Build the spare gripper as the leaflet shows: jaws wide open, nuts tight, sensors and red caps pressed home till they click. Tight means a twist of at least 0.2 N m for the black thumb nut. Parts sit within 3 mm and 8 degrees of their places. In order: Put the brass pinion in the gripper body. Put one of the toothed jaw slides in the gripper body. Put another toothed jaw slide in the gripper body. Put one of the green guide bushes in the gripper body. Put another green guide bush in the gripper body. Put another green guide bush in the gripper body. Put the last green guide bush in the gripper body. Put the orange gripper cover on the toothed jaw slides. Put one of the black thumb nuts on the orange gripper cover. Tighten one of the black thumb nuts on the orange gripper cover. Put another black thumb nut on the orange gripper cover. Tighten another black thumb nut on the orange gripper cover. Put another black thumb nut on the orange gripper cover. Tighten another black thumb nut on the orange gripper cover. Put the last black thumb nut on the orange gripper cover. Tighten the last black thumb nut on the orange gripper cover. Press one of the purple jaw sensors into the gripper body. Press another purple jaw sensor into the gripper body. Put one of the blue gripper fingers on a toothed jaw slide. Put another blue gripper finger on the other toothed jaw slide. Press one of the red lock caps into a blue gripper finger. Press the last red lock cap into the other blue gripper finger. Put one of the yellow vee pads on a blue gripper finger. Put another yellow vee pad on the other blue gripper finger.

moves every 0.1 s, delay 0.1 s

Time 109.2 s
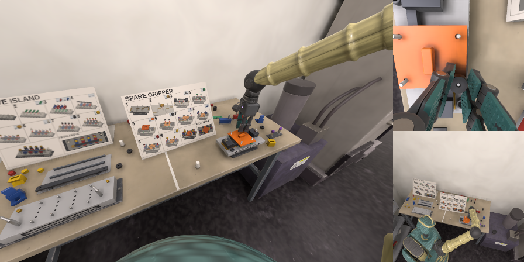C539 R560602385499600500501500600021e613483297

R499501500499556499500
R499501500499551500500e456479498
R499501500500541499500e464485498
R499501500500533499500
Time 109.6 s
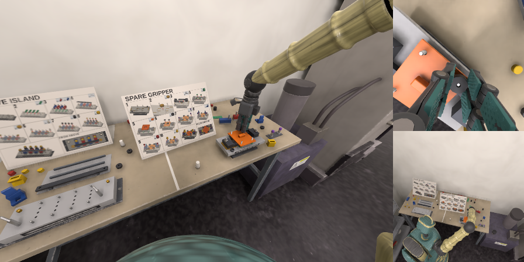C539 R560603385499600500572500569021e595473295

R499501500500530500500e464489499
R499501499500529499500e444485500
R499502499499528499500e427486500
R499502499499527499500e420491501
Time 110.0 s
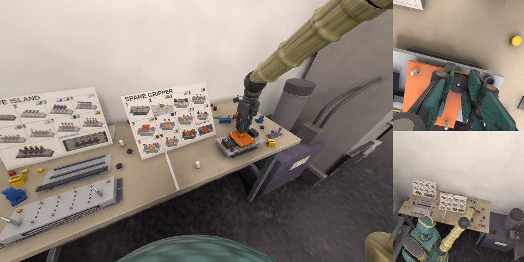C539 R560603384499600500596501529021e578467295

R499502499499527499500e417498503
R499502499499527498500e416504505
R499502499499527498500e416512506
R499502500500520498500e435513505
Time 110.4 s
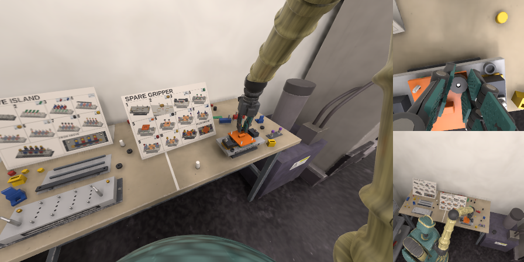C539 R560603384499600500599501488021e545465296

hold
hold
R499502500499499500510
R499502500499499500509
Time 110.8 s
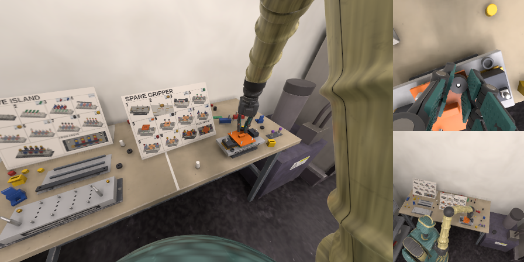C539 R560602385500600500597500475021e529468297

hold
R500500499
R500499499
R499495500500498500500
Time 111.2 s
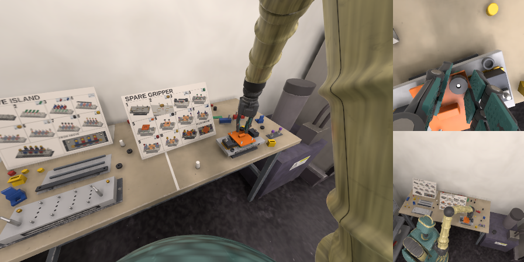C539 R560603384500600500597500475030e529469297

R499488500500494500507
R500487499500479500500
R500493499500459500500
R501499501500447500500
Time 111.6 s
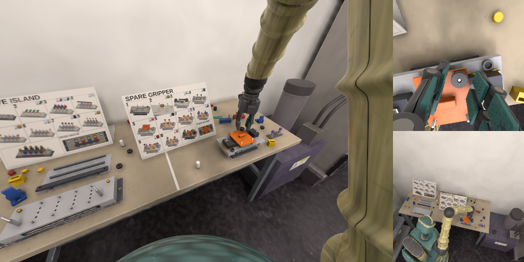C539 R560599384500600500600500499037e532467295

R500501501500444500500e554494497
R499499500500444500500
R500499500500444501500
R500500500500444501500e555502500
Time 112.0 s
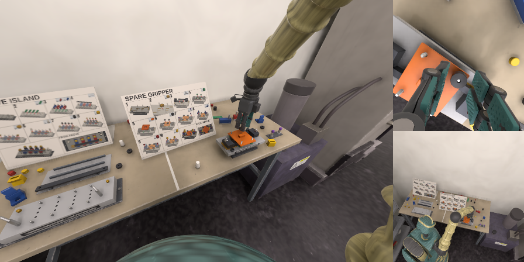C539 R560599384500600500566500575037e554464293

R500501500500445500500e555505500
R500500500500445500500
R499499499500445500500e552512501
R499499500500444500500
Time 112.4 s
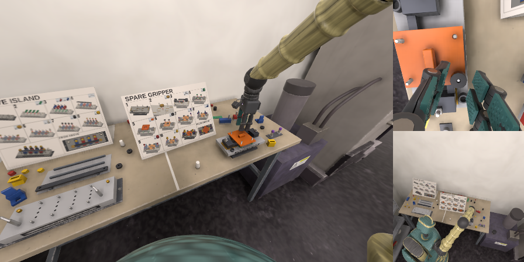C539 R560599384500600500487500599037e577466293

R500500500500444500500e551518503
R500501500500444500500
R500500500500445500500e547523505
R499500500500445500500
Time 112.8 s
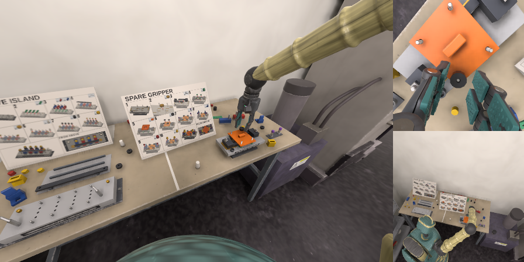C539 R560599384500600500416500554037e599473293

R500500500499445500500e541527506
R500500500499444500500
R500500500500444500500e535528506
R499500499500445500500
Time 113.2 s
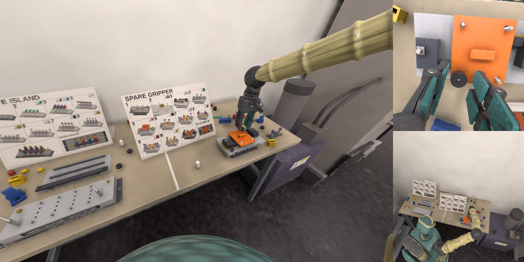C539 R560599384500600500404500472037e617485295

R499500499500444500500e529528506
R499501500500445500500
R500501500500446500500
R500500500500447500500e521525505
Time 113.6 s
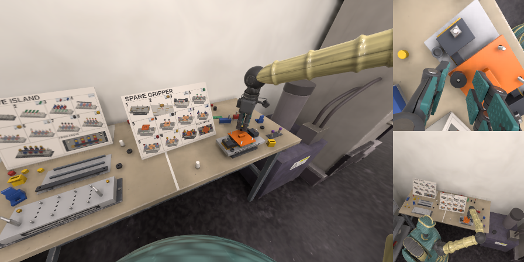C539 R560599384500600500457500409037e630497298

R499500499500447500500
R500500500500447500500
R499500500500447500500e514522505
R499500500500447500500
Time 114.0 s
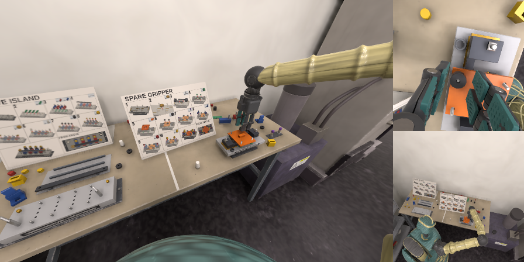C539 R560599384500600500537500407037e637506300

R500500500500446500500
R500500500500450500500e510518505
R499500500500461500500
R499503500500474500500
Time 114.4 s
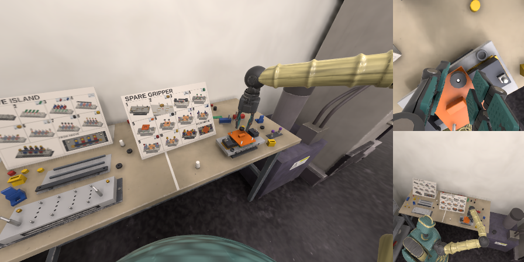C539 R560599384500600500591500459037e643515302

R500509500500488500500
R499513499500497500463
R499509499
hold
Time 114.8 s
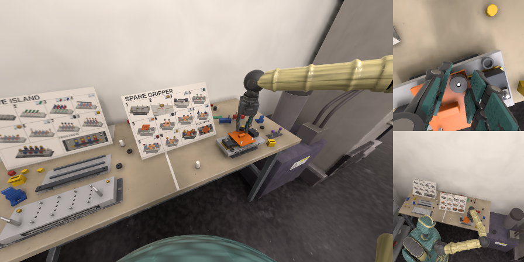C539 R560603384500600500597500475022e644518303

hold
hold
hold
R500500500500512500500e500499500
R500500500500525500500
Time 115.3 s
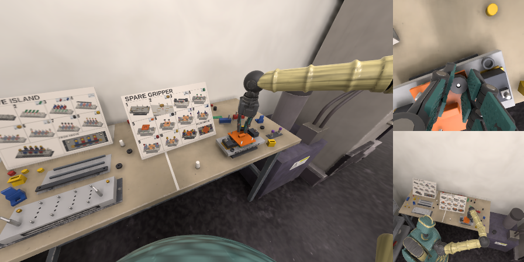C539 R560603384500600500596500473021e644518303

R500500500500538500500
R500500500500548500500e491486497
R500500500500552500500
R500500500500553500500e489482496
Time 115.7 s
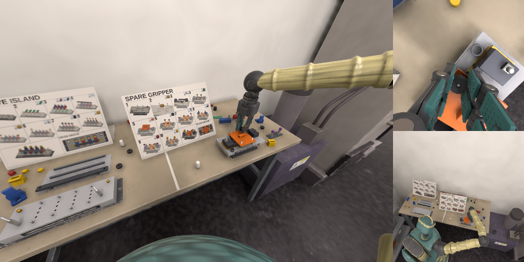C539 R560603384500600500562500422021e642513302

R500500500500553500500
R500500500500553500500e486479496
R500500500500553500500
R500500500500553500500e482478496
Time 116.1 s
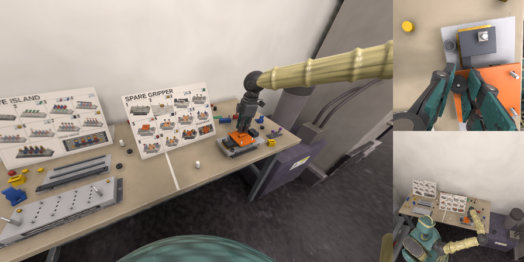C539 R560603384500600500486500401021e636505301

R499500500500554500500
R499500500499555500500e477476495
R499500500499555500500
R499500500500556500500e471473495
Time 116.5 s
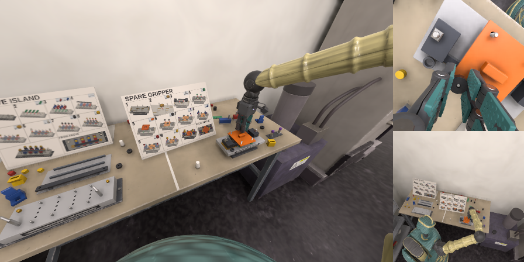C539 R560603385500600500417500444021e627495299

R499500500500555500500
R499500500499555500500e464473496
R499500500499556499500e461474496
R498500500499556499500
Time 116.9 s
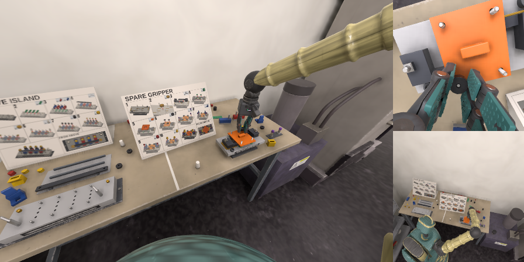C539 R560603385499600500403499525021e613483297

R499500500500556499500e455476497
R499500500500555499500
R499500500500555499500
R499500500499556499500e448483498
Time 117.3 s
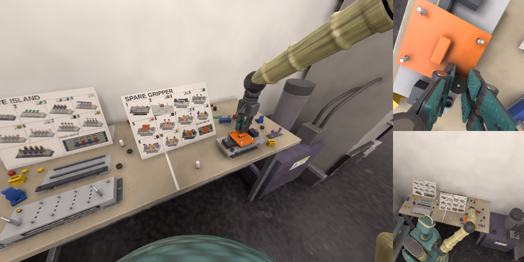C539 R560603385499600500456499590021e594473295

R499500500499556499500
R499500500500555499500e447488499
R499500500500556499500
R499500500500556499500
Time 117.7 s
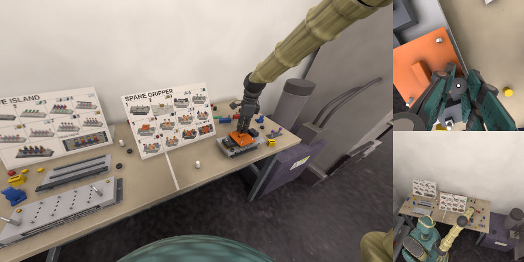C539 R560603384499600500539500592021e573466295

R499500500500548499500e454498501
R499500500500537500500
R500500500500524500500
hold
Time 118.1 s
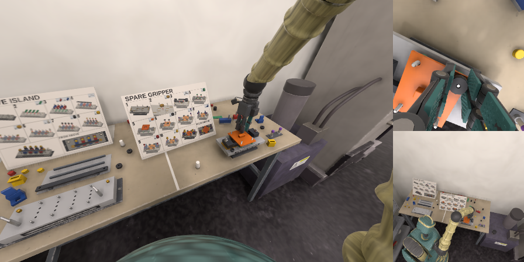C539 R560603384499600500586500551021e554465295

hold
R499500500500505500500
R499500500500523500500
R499500500500538500500
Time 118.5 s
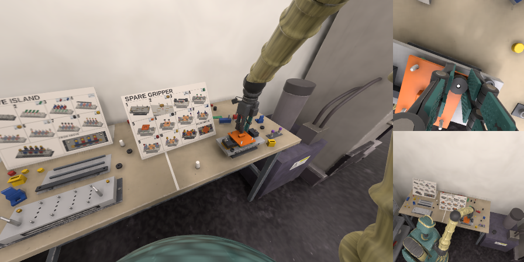C539 R560603384500600500591500541022e550465296

R499500500500529499500
Re490501500
hold
hold
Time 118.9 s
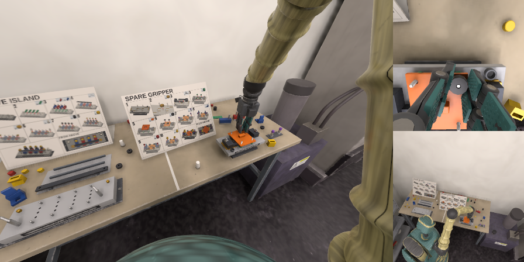C539 R560603384500600500600500510022e540466296

R499500499500500500510
R499500499500500500508
hold
R500499500
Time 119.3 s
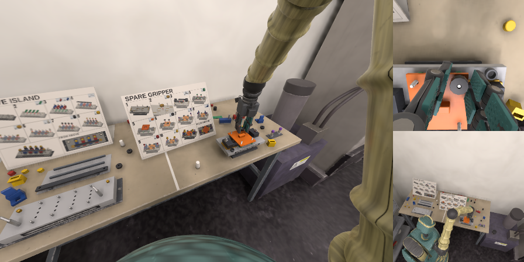C539 R560603384500600500600500510030e541466296

hold
hold
hold
R501490500500499500500e491498495
R502481501500496500500e487497491
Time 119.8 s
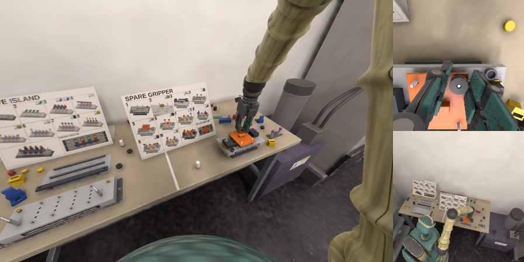C539 R560603384500600500600500510030e541466296

R507483504500482500500e509496494
R514492508500467500505
R519498512500460501500
R518500512500460500500
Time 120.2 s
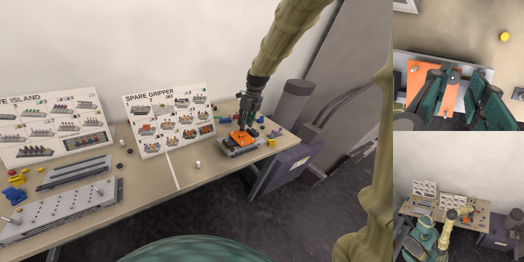C539 R564597386500600500593500536030e545465294

R517500511500460500500e549504506
R517502510500459500500e552506506
R519503511500459500500e550508505
R518503511500460500500e547511505
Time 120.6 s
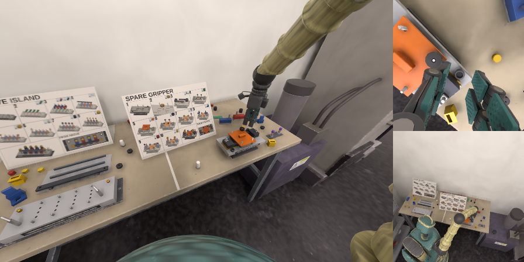C539 R572597391500600500554500584035e567466296

R516502511501460500500e546513504
R517503510501460500500e546514504
R519503510500460500500e545516504
R518503511500460500500e543519504
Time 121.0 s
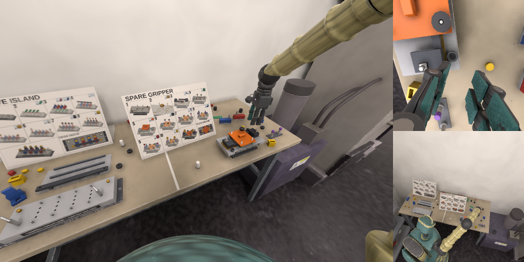C539 R579599396500600500495500600035e588472298

R517503511500460500500e541520503
R517502511500459500500e540521503
R517502511500459500500e538522503
R517504510500460500500e536523503
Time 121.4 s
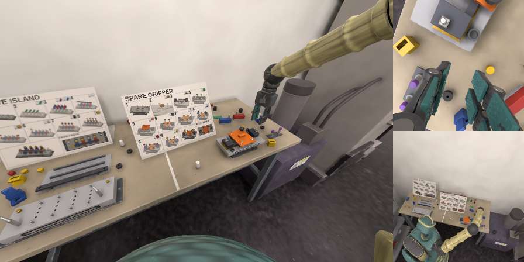C539 R588600401500600500437500578035e606481299

R518503510501460500500e534524502
R518503510501460500500e531524502
R517502511501460499500e529525503
R516503511500460499500
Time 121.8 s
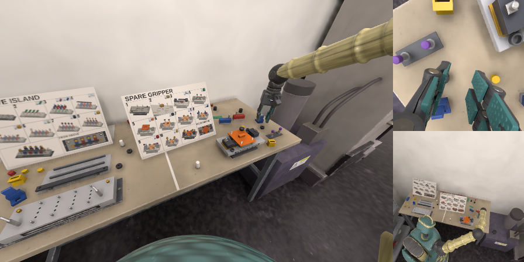C539 R596601405499600500404499527035e621491300

R515503510500463500500
R513502508500469500500
R508500504501482500500
hold
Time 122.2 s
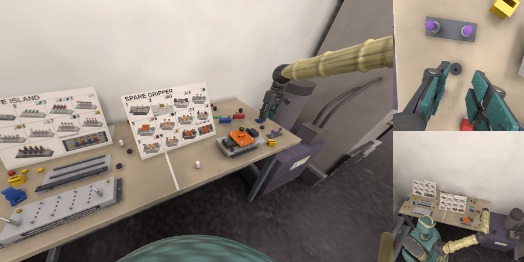C539 R603603409500600500404500472035e631501301

hold
hold
R499500500
hold
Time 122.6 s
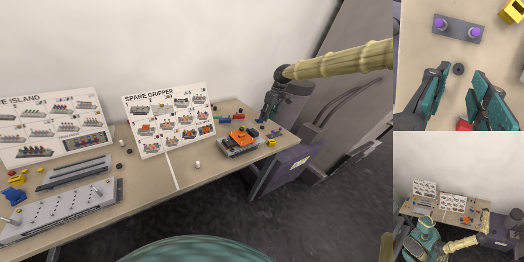C539 R603603410500600500406500467035e632501301

R499501500
R499508501500502500500
R499517501499504500500e499506507
R499526501499504500500e499509510
R499530501500504499500e499509510
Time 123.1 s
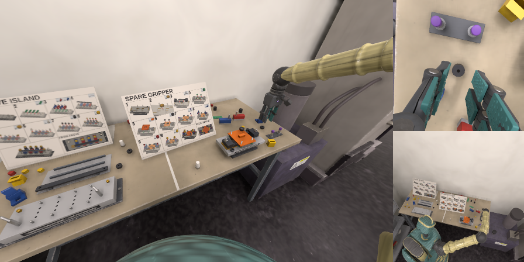C539 R603606410500600500405500470035e631503303

R499526500
R499520499
R499514499
R500509500
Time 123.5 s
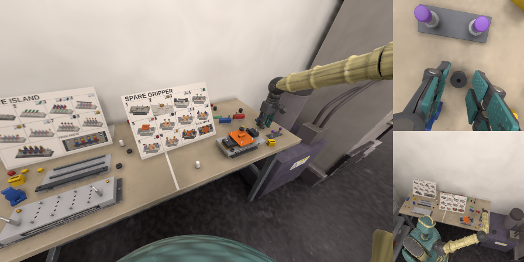C539 R603618410501600500404500474035e631506307

R500504500
hold
hold
R499499500500500500465
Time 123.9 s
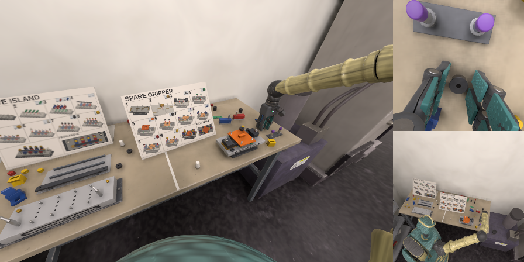C539 R603621410501600500404500473035e631507308

hold
hold
hold
hold
hold
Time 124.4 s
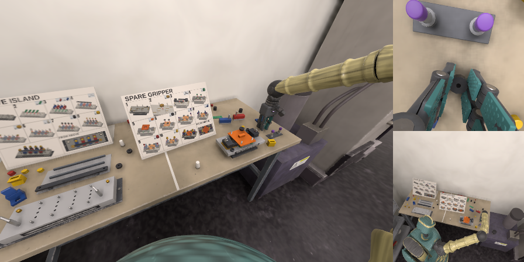C539 R603621410500600500404500473021e631507308

R500489500
R500477500
R498465498500496500500e503490487
R495461494500490500500e506491484
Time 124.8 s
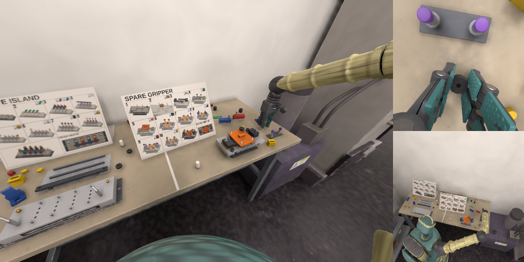C539 R603614410500600500404500473021e631505306

R491468489500477500500e510494484
R488478485499465500500e513500485
R486485483499461500500e515504487
R486490482500461500500e516507488
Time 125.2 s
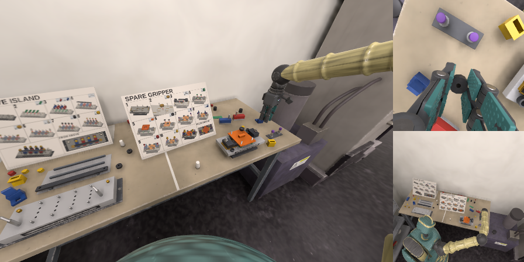C539 R599601405500600500422500437021e635503299

R486492482500460500500e515508489
R486494482499460500500e514509491
R486494483499460500500e514509492
R485495483500460500500e513510493
